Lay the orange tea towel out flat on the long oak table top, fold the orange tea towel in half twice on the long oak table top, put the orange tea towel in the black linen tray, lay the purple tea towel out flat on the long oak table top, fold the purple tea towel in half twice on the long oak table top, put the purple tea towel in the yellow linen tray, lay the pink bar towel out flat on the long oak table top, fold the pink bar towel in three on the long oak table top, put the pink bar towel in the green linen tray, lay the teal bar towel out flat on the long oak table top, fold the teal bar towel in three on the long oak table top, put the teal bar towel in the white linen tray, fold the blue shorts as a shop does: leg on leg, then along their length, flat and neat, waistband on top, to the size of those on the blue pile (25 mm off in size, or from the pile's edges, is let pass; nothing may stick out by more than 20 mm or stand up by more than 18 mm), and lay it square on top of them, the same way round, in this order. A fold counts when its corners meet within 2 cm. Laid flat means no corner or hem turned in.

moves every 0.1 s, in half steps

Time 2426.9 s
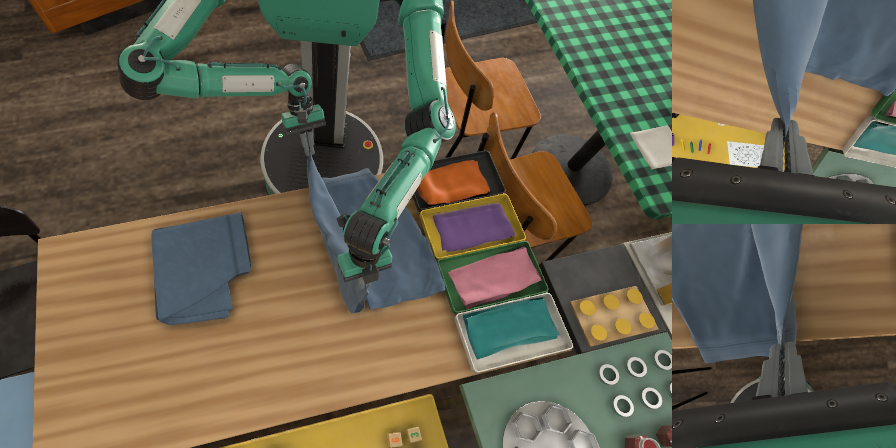C566 R493785428516587453405500469003e398710435 L527765324507598480595500531004e567729415

R477498490498498500500 L481496492500498502500 B493512499
R477498490 L481496492 B493512499
R477498494 L482498494 B493511498
R478498494 L480496494 B494511498
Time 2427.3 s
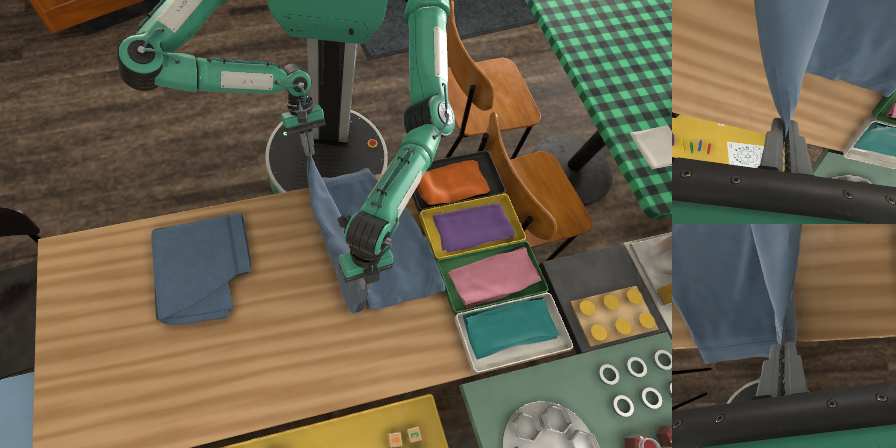C566 R493785428516586452405500468003e397708441 L527765324506598481595500531004e566726416

R480498494 L482496494 B494510499
R483498492 L484498494 B494509499
R485498492 L486498497 B495509498
R484498494 L486496497 B495509499
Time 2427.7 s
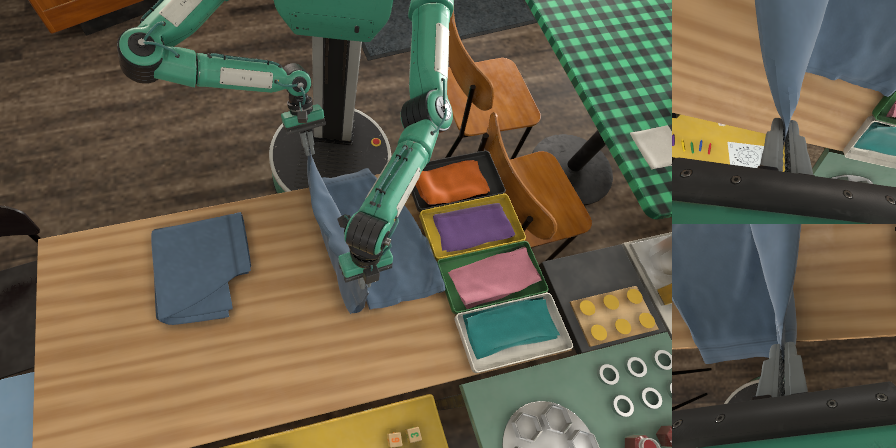C566 R493785428516586452405500469003e397707446 L526765323506598480595500531004e564723418

R484498494 L488496497 B495508499
R488498497 L490498499500498500500 B496507499
R488498497500498500500 L488496499 B497506499
R488498497 L492496499 B497505499
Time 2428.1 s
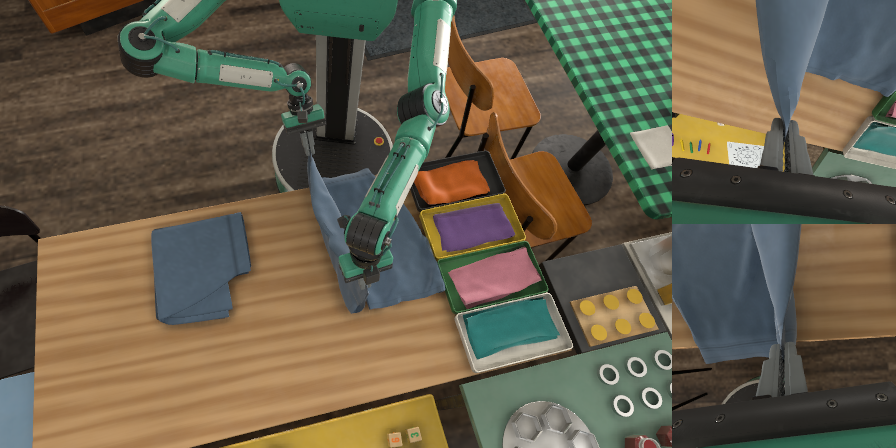C566 R493785428516587453405500468003e397707450 L527765323506598481595500532004e561720419

R490498497 L494496501 B497505499
R492498499 L494498501 B497504499
R496498500 L496498502 B497504500
R496498500
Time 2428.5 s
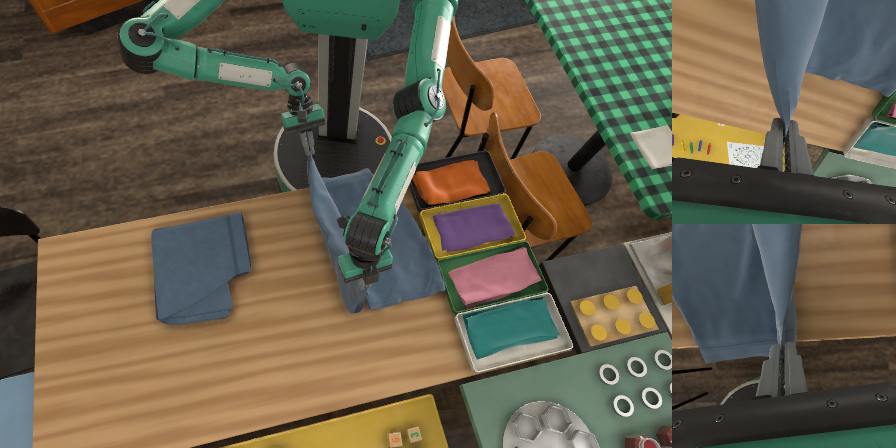C566 R493785428517586453405501468003e397706452 L527765323506598481595500531004e559717421

L499496506 B499502500
R498500500
hold
hold
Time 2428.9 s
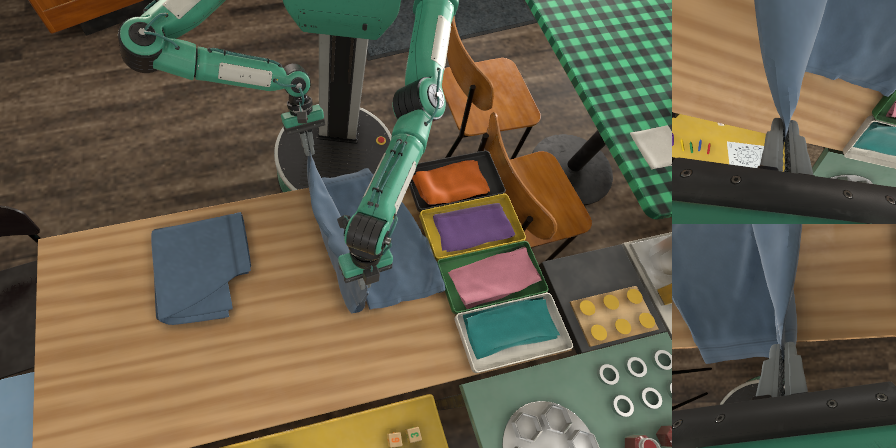C566 R493785428516587453405500468003e397706453 L527765323506598481595500531004e558716421

hold
hold
hold
hold
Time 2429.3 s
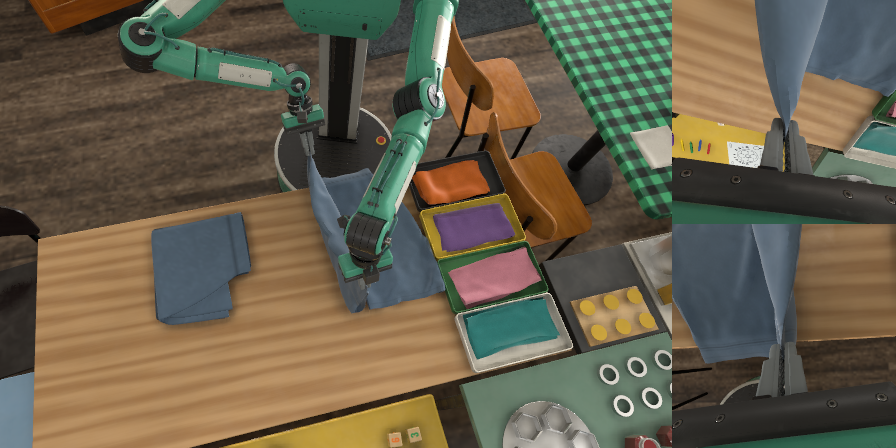C566 R493785428516587453405501468003e397706453 L527765323506598481595500531004e559716421

hold
hold
hold
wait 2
R510502503497500508500 L519508510497500506500
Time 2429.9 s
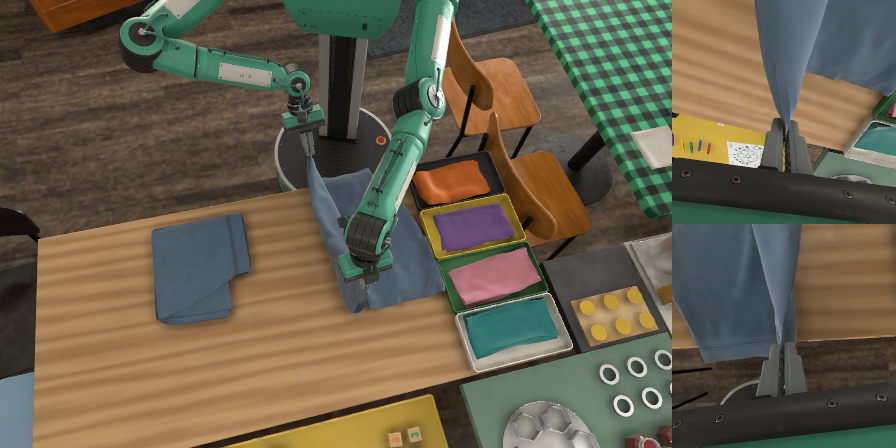C566 R493785428516587453405501468003e397706453 L527765323506598481595500531004e559716421

R520508504495500514500 L535518515495500512500
R530512505494500518500 L551524515497500514500
R529512507494500518500 L549522515496500516500
R525512509494502518500 L543520514494500516500
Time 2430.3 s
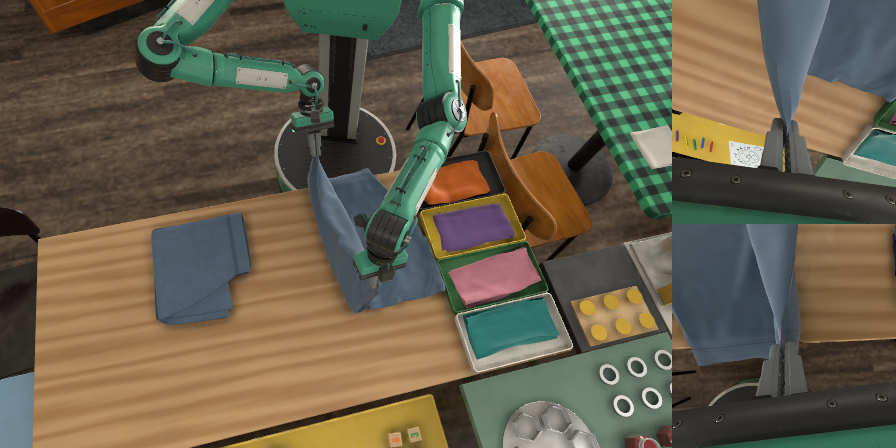C566 R498787428507586450406489468003e408707446 L535770325498597478594510531004e577730421

R523514508494502518500 L543522514495500514500
R523512508494500518500 L541520512495500514500
R523512506494500518500 L541520512495500514500
R525512509494500516500 L543520512497500514500
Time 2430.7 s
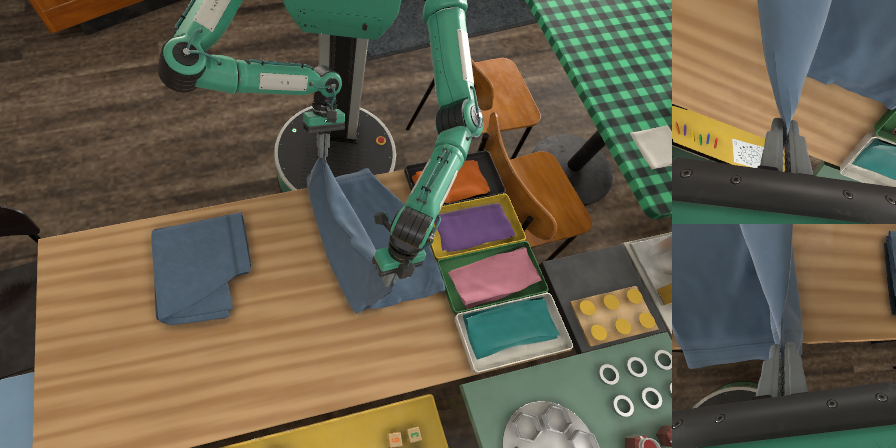C566 R503790430496584446408476469003e422709440 L544775328488596474593520531004e591740425

R525512509494500516500 L543520514497500514500
R523512508494500518500 L543520514495500514500
R523512506494500518500 L541520514495500514500
R523514506495500514500 L539524514495500512500
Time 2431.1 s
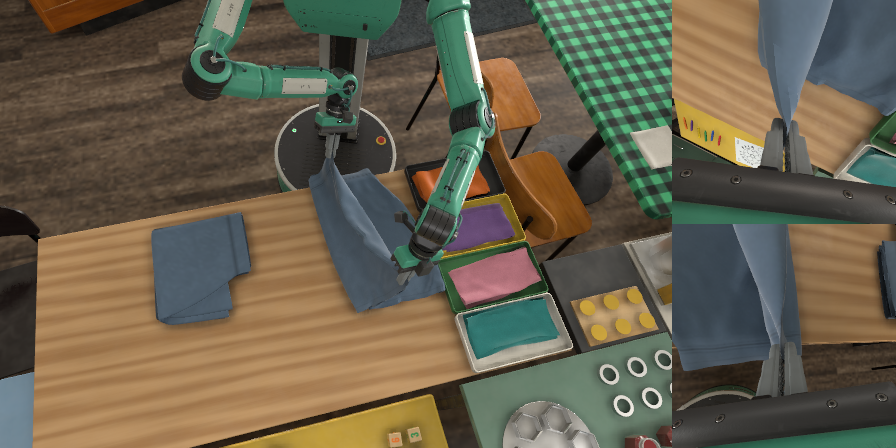C566 R508793431486581443412463471003e436711436 L553780330478593471590530530004e601747430

R522518506495500510500 L535526513495500512500
R520520506495500510500 L531530511495500514500
R520520506495498510500 L531530509497500514500e530520521
R519520508493498509500 L531530509497500512500
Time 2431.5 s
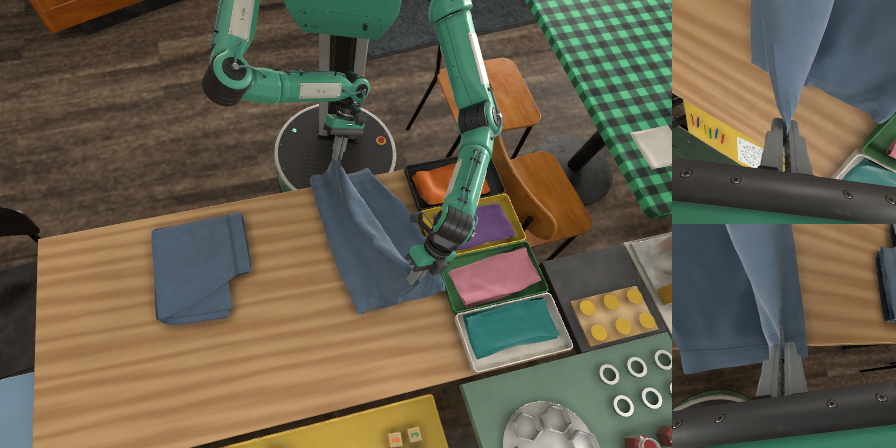C566 R513798431480577440415456472003e446715435 L560786332470590468587540529004e609754436

R521522508493498507500 L531528509495500512500
R521522508495500508500 L531530511495500514500
R519520508495500510500 L533530511495500514500
R522520506495498510500 L533528511495500514500
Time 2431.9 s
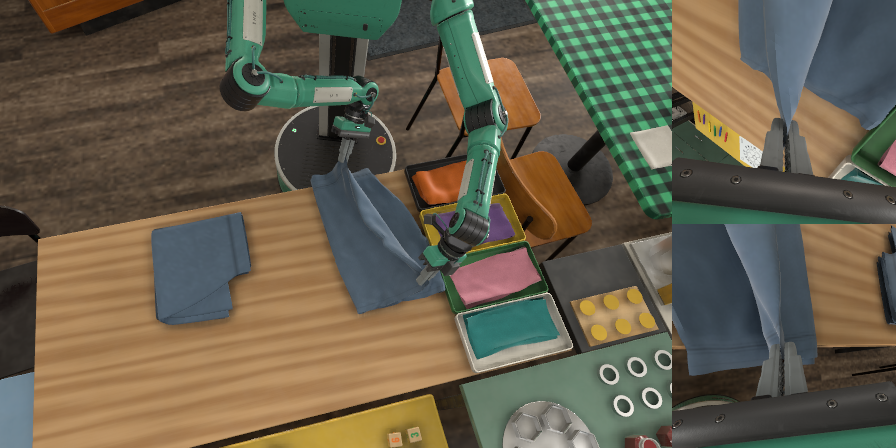C566 R518803433475573437418449473003e456719435 L568793334461585465583549527004e616759442

R522520506495498508500 L533528511495500512500
R521518508493500507500 L535530511495500512500
R519516508493500507500 L531530511497500512500
R512510505497498506500 L519518508
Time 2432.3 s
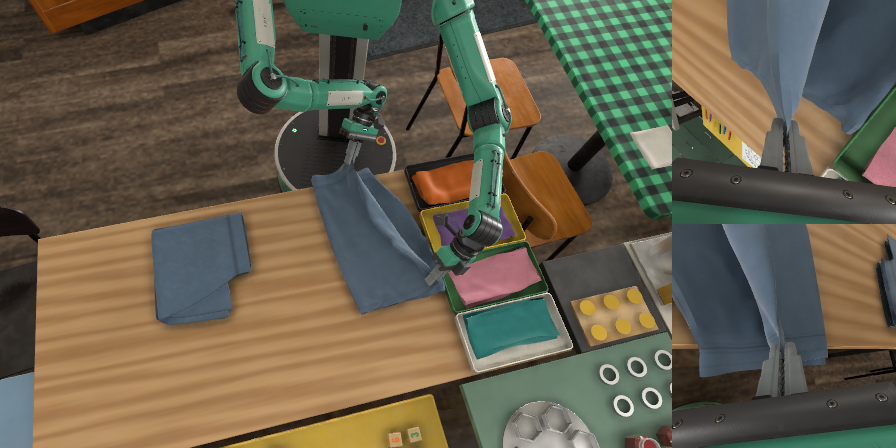C566 R523807434472569434421443475003e465724436 L575800335454581463578557526004e620763447

hold
L498496504498500500500
R498498502
hold
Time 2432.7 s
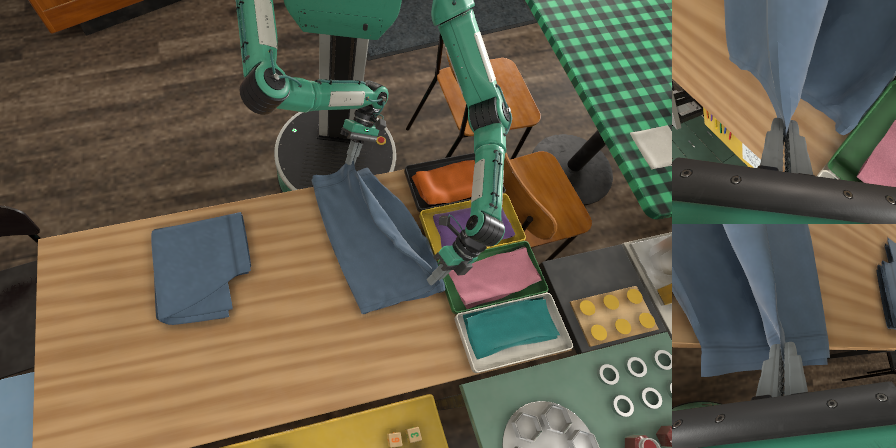C566 R523808434471569433422443474003e466724437 L576801336453580462578558525004e621764448

hold
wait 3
L498496502
hold
hold
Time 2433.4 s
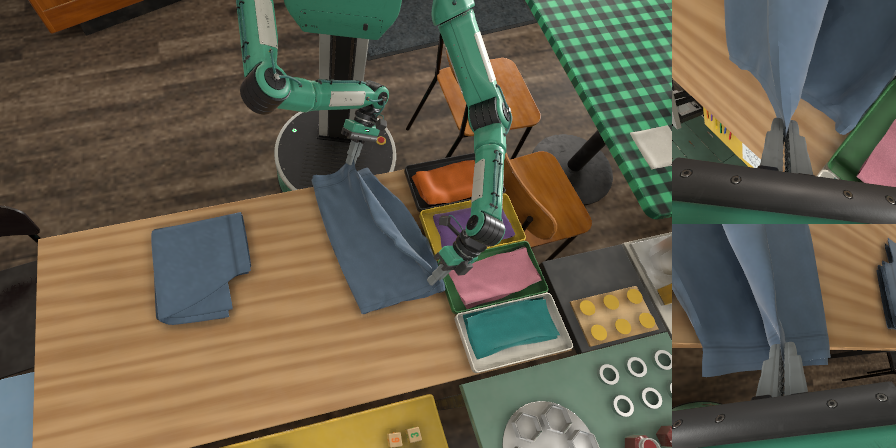C566 R523808434471569433422443474003e466724437 L576801336453580462578558525004e621764448

Re483528504
Re467554507
Re463564512
Re466562515
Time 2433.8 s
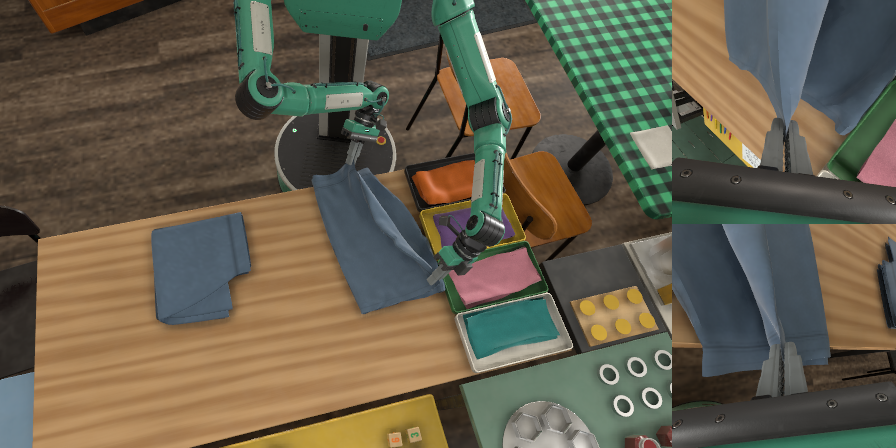C566 R523808434471569434422443474003e461733438 L576801336453580462578558525004e621764448

R504502504496500502500e484554517 L504502504
R513514509493498507500e517538514 L511514507500500502500
R521518512491496511500 L519522508500500504500
R525520513491496513500 L521524508497500506500
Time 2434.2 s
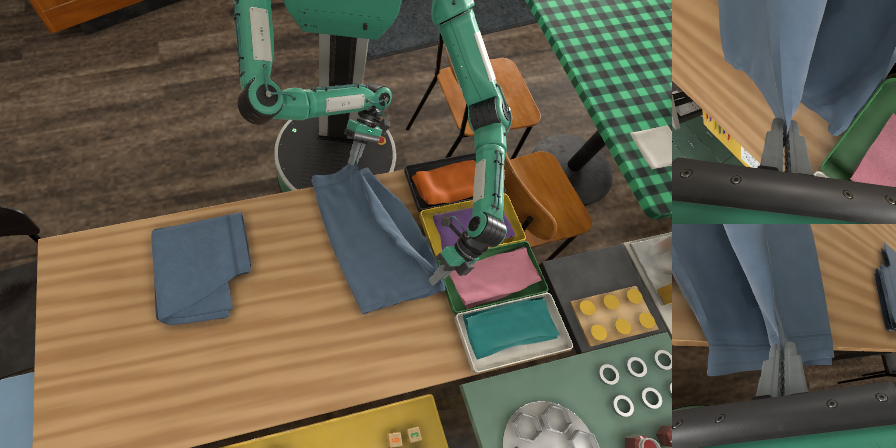C566 R526810435469565431425438475003e463741441 L578804337452579463577559525004e621765449

R523522514491496511500 L519524508497500506500
R523522514491496511500 L519524510498500504500
R523522512489496511500 L519522512498500504500
R523522514488494515500 L521520512498500504500
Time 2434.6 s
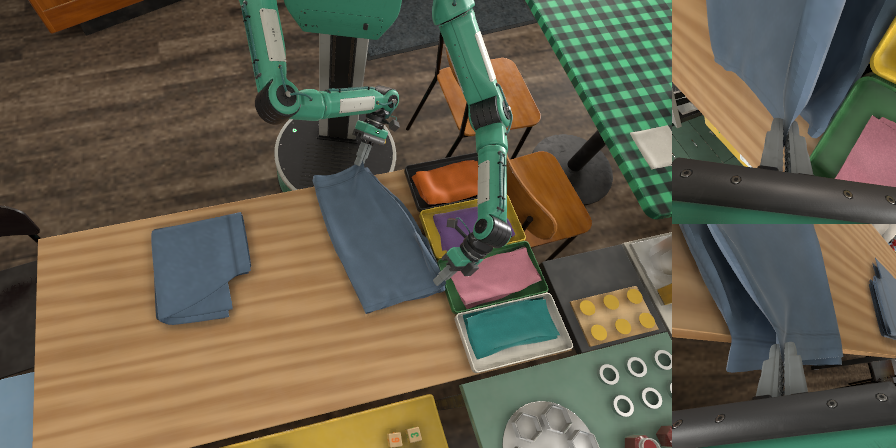C566 R531816437466557425432430478003e473745444 L583810338449577461575562524004e623767452

R524522516488492515500e540536526 L521522512498500504500
R527522515488492515500e533542529 L521524510498498504500
R519518512491494513500 L515518508500498504500
R509506507 L508506505500500502500
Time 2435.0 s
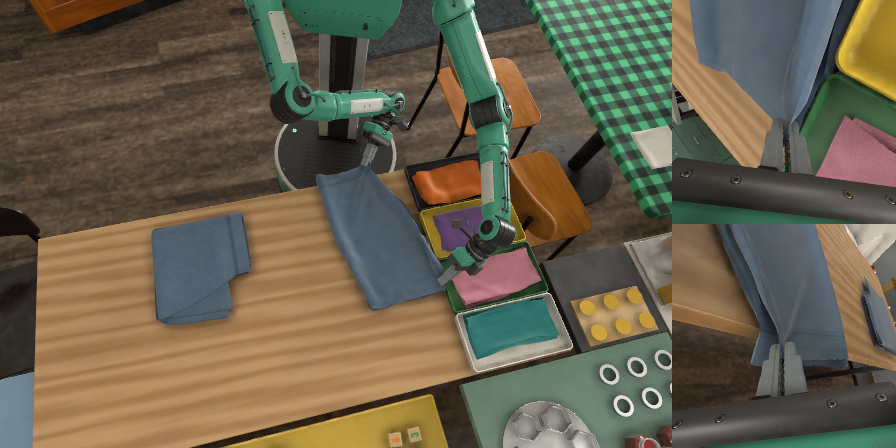C566 R537820439464547420441421481003e482752450 L587815340447575460573564524004e624769455

hold
hold
hold
hold
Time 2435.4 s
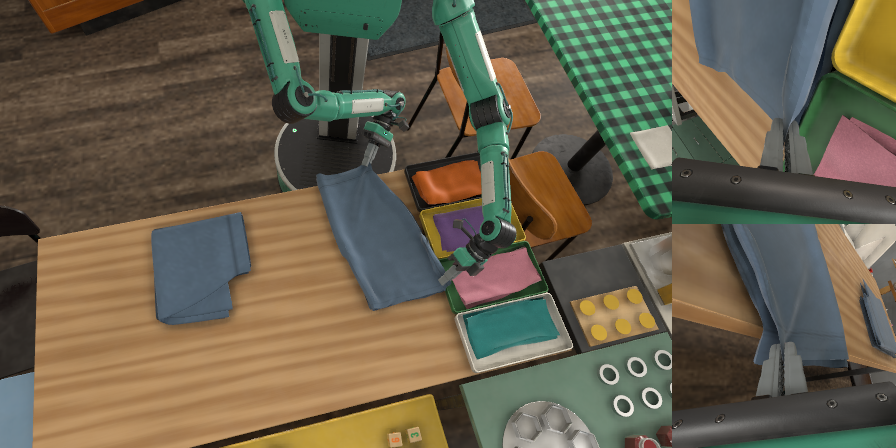C566 R537821440464547419442421481003e482752450 L588815340447575460573564524004e624769455

hold
R498500502500500500515 L498498502500500500514
R498500502500500500513 L498498502500500500512
hold
R500498502
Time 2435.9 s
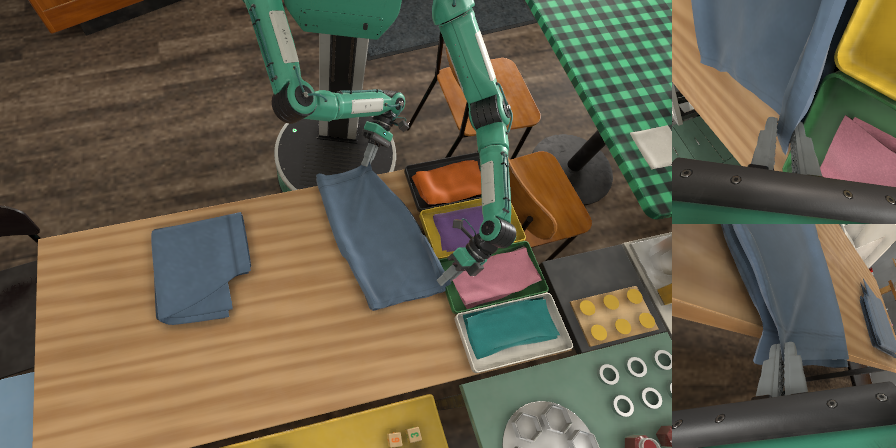C566 R537821440464547419442421481005e482752450 L587815340447575460573565524015e623769455

hold
hold
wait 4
R498498500
hold
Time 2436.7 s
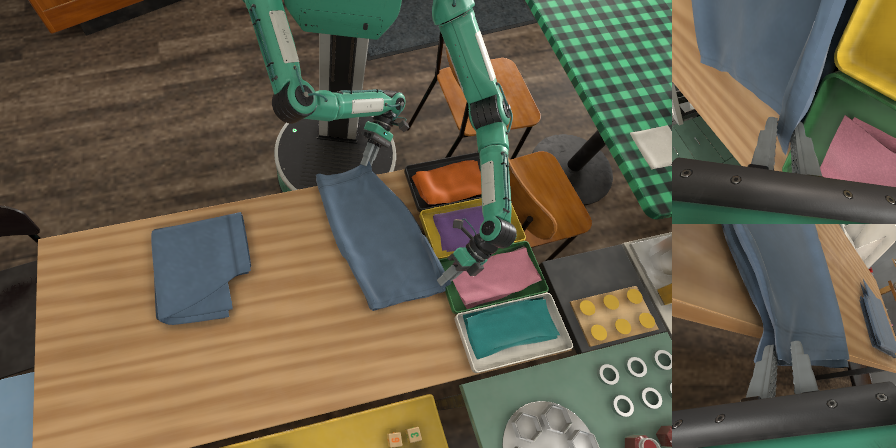C566 R537821440464547419442421481016e482752450 L587815340446574460572565524015e623769455

hold
hold
R502490516501498488500 L511486511
R507480531502494476500 L520472518
R510474539501492472500 L524464522
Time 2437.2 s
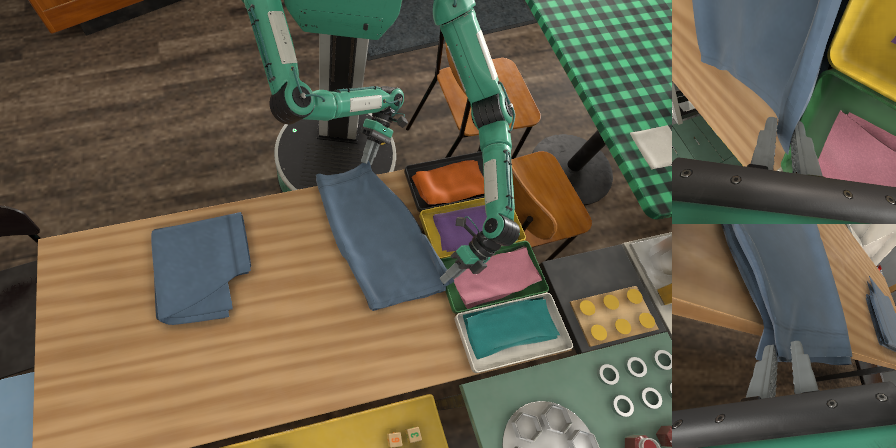C566 R538819442469550419436426479016e480752449 L590813341447575460573564524016e626769456

R506474537501494472500 L518462522500500498500
R492476521505498474500 L500460516503500490500
R480476504506500477500 L481458510506500482500
R470476495506500477500 L469454507508502479500
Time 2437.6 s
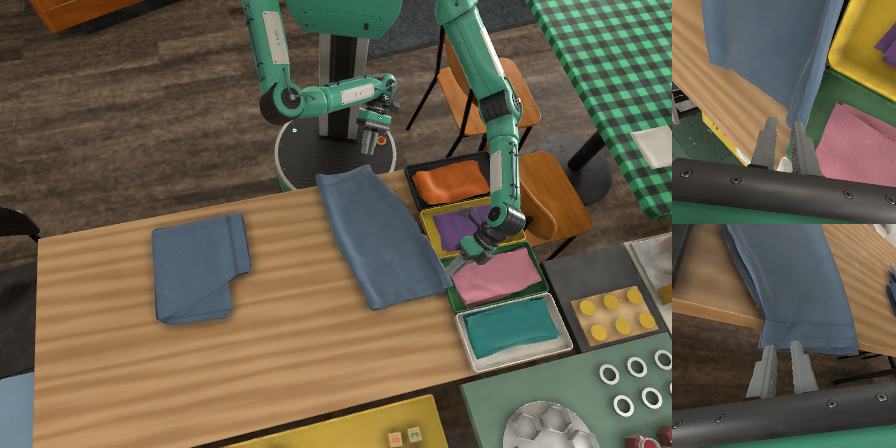C566 R537814447482557420423441475016e472750446 L591805344452579462577559525016e631766458

R470476495506500477500 L467454509510502479500
R472476497508500479500 L469452511510500479500
R472476499506500478500 L471454511508500479500
R472474499506500478500 L471454509508502479500
